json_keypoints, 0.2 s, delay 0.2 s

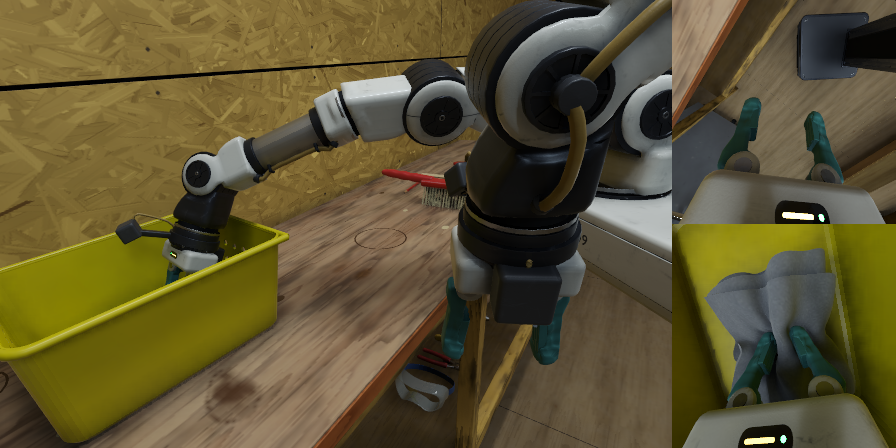R 708 -189 33, 40 27 -88, 64 -77 5, 14. L 378 86 131, -5 -17 -98, -95 30 0, 50. Camera 518 316 331, -9 -93 -37, -99 13 -7
{"right": {"points": [660.5, -221.6, 137.9, 697.1, -176.1, 31.7, 718.7, -202.3, 33.4]}, "left": {"points": [384.5, 106.0, 248.8, 344.7, 96.3, 130.7, 411.1, 75.1, 130.7]}}

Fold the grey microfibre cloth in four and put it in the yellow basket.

{"right": {"points": [650.2, -207.0, 169.6, 693.9, -170.7, 63.0, 711.4, -192.3, 66.5]}, "left": {"points": [385.6, 105.3, 248.4, 345.8, 95.7, 130.3, 412.1, 74.5, 130.2]}}
